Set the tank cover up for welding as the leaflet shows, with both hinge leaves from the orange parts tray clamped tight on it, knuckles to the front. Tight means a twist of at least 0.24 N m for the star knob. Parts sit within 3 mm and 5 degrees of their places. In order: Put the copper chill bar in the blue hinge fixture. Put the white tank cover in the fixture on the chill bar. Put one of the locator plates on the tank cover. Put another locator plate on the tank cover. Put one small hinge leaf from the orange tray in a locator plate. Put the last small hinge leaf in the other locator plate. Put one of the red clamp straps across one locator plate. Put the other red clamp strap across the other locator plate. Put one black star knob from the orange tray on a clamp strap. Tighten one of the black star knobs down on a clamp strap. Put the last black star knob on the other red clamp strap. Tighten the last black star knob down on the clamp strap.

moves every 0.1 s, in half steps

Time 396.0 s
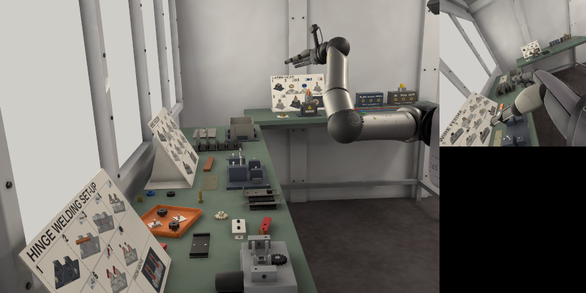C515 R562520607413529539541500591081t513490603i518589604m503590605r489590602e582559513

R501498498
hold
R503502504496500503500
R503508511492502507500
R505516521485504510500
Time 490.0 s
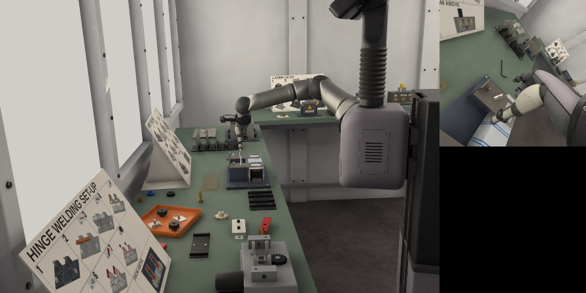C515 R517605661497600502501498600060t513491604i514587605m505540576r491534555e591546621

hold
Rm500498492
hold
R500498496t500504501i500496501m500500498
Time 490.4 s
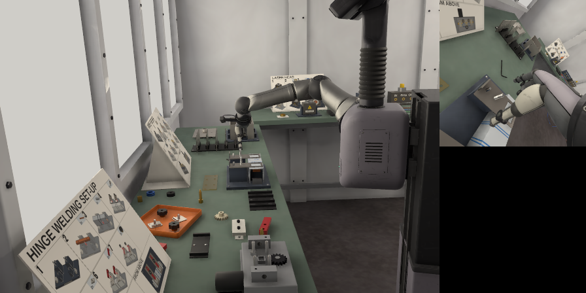C515 R517605661497600502501498600060t513490603i513587604m505536563r491534555e591546621

R492494485503496504500t500512501i500488501
R485490469508490507500t500515501i500488501
R470484443513482509500t500513500i500491499
R457480420518474512500t500511500i500492499e504496500
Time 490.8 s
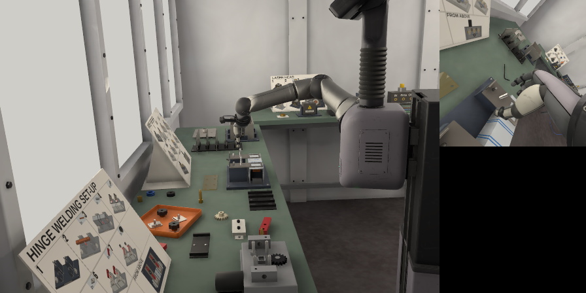C515 R513603655493600506494493600037t513505605i513573606m505536562r491534555e592545621

R448480406518466512500t500513500i500490500
R448486404518460512500t500513500i500488500
R447492405516456509500t500510500i500488500
R448496406514456508500t500508500i500495500
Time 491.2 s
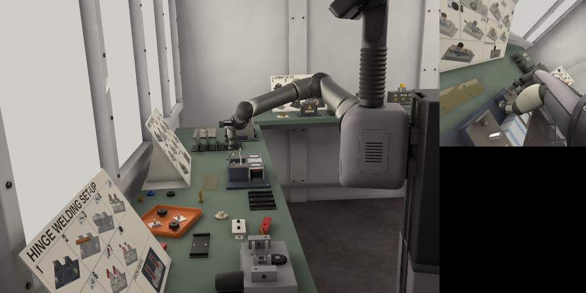C515 R504601641485598514474482595019t513518605i513561606m505536562r491534555e591543620

R448498406512456504500t500502500i500495500
R448498406511454501500t500503500
R446498407512454499500t500507498i500490498m500500499r500500499
R446498407512454499500t499502500i499498500m500501500r501500500e465492485
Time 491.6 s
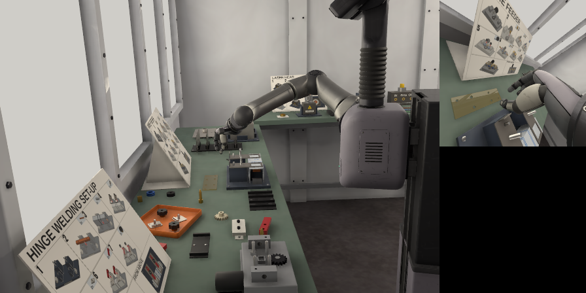C515 R495601625479596516450475583011t513523604i513555605m505536562r491534555e586541618

R446498407510454499500t501510497i501490497m500500499r500500499
R446500407510454499500t500498501i500503501m500500501r500500501
R446500407511454497500
R447500405511454497500
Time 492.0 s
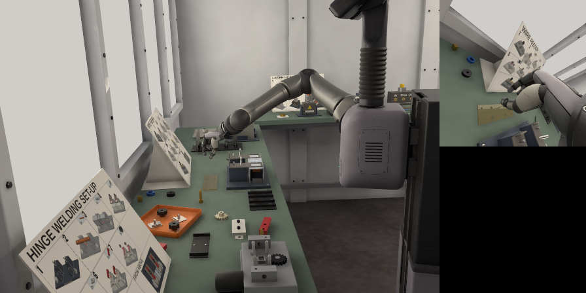C515 R485601609476596517429471564007t513525604i513553605m505537562r492534556e578539614

R447498405511454497500
R447498408511454497500
R447498408513454498500
R446498407514454496500
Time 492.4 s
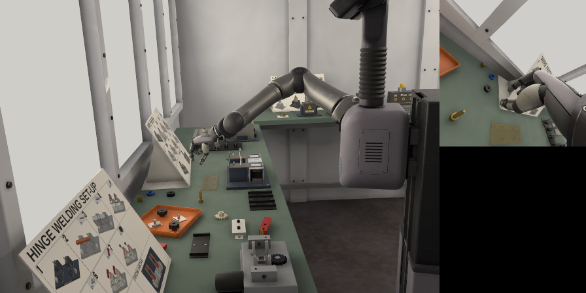C515 R476601593474595516413469540010t513523605i513555606m505537563r492534556e570537608

R446498407514454496500
R447498405512454495500
R448498406513456493500e451500456
R447498408514456494500
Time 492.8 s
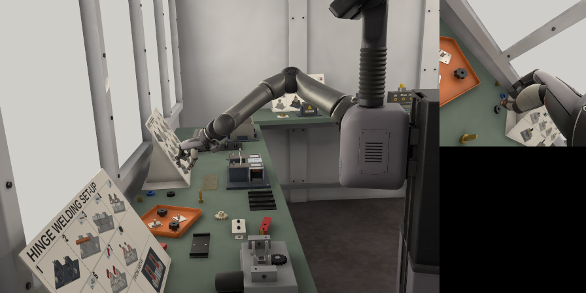C515 R466601577473595517405471512010t513523605i513555606m505537563r492534556e561535600

R447500408515456492500
R446500410516456491500
R446506410520458488500
R448514411521460486500
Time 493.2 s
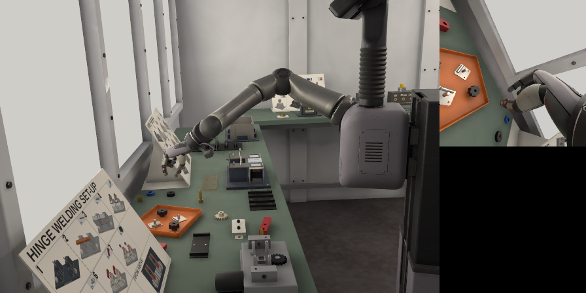C515 R456602562474595519404477484010t513523605i513555606m505537563r492534556e552535589

R448532411522462485500
R451550414523466483500e442562423
R453566418526468482500e443586421
R458576425524472481500
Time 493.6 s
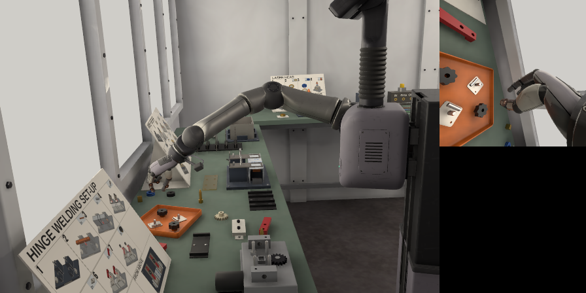C515 R446611546480594529409493459010t513523605i513555606m505537563r492534556e541544574

R472572446518480487500
R485556469
R495530488505496498500
hold
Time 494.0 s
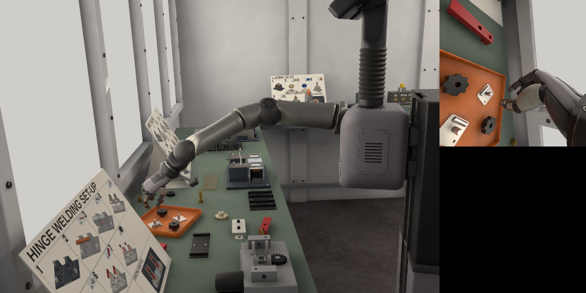C515 R443620540482593533412500453010t513523605i513555606m505537563r492534556e537556565

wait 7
R503498499
hold
hold
R502498501
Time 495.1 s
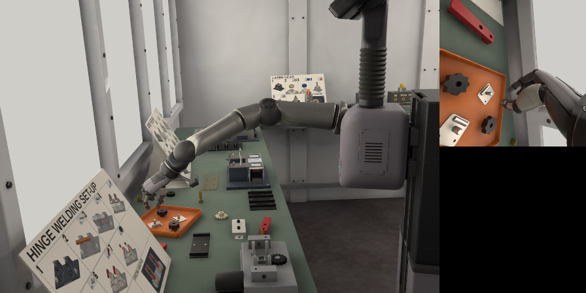C515 R444620540482593534412500453010t513523605i513555606m505537563r492534556e537556565

hold
hold
R503510499
R503524499498502499500
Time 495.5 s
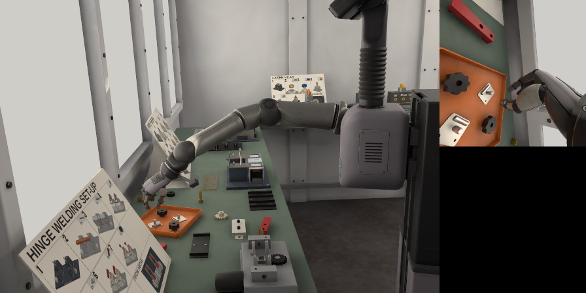C515 R444622541482593534412500453010t513523605i513555606m505537563r492534556e537556565

R503546499
R501558498
R501556498
R501542498
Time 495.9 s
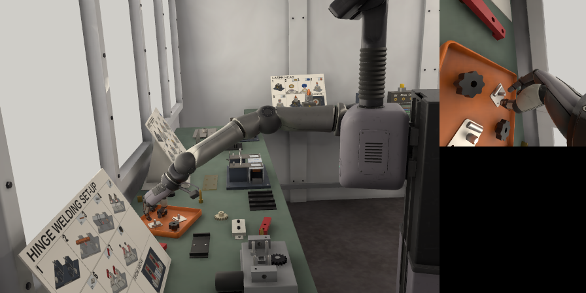C515 R444631541483593533411500454010t513523605i513555606m505537563r492534556e536562563

R503524499
hold
R501500498
hold
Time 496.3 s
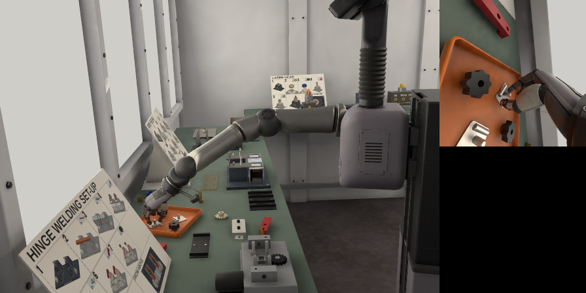C515 R444633541483593533411500454010t513523605i513555606m505537563r492534556e536564562

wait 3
R501498498
R499498497501500503500t500506500i500495500
Ri500494500
Rt500506500i500494500
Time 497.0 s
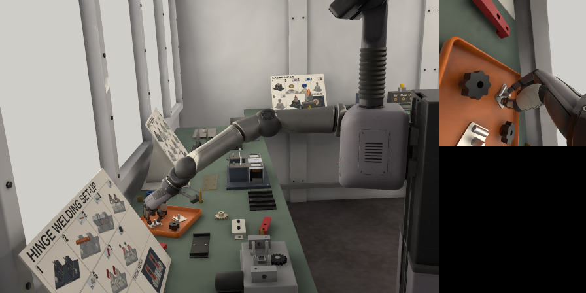C515 R443633541483593533411500454007t513526605i513553606m505537563r492534556e536564562

Rt500506500i501493500
Rt500505500i501494500
Ri501493499
Rt500503498i500496498m500500499r500500499
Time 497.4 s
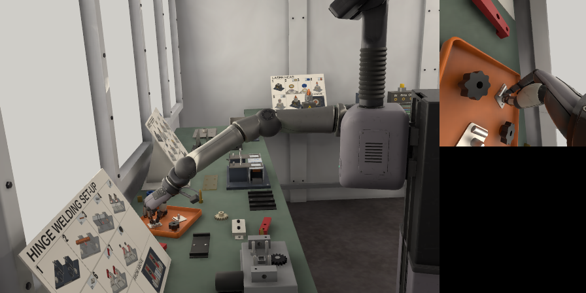C515 R443633540482593533411499454000t513530605i514547607m505537563r492534556e536564562

Rm500500498r500500498
R503498499
R503488499m500500498r500500498
R504478500
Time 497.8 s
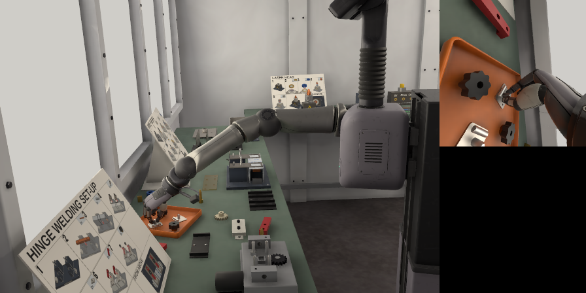C515 R443633540482593533411499454000t513530604i513547606m505537561r492534554e536564562

R506460501
R506450501e505470521
R507450504498498499500e502472522
R506462506e505480521
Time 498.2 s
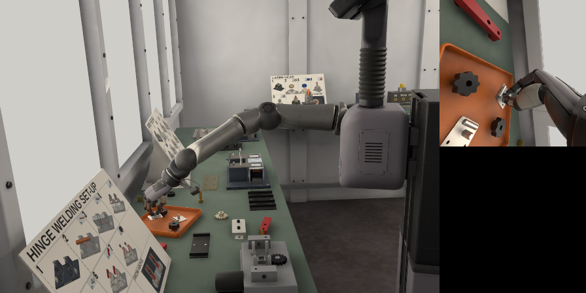C515 R444626541482593533411499454000t513530604i513547606m505537560r492534553e537559565

R505476503
R504490500501498498500
hold
hold
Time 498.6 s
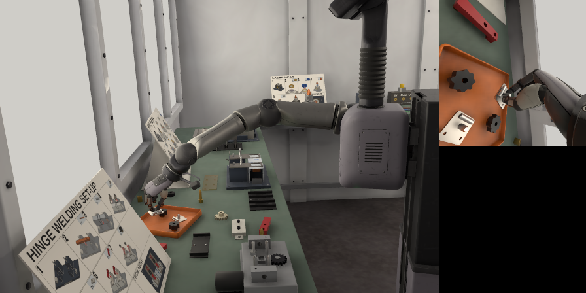C515 R444623542483593533412500452000t513530604i513547606m505537560r492534553e537557567

hold
R507486504
R514472512499496502500
R527446526499492502500
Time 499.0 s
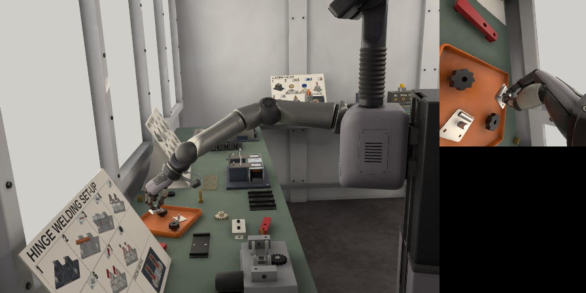C515 R445622542483593533412500452000t513530604i513547606m505537560r492534553e537555568

R539426537500486500500
R552412551500482500500
R562410558498478499500
R573426571498474499500e570456610
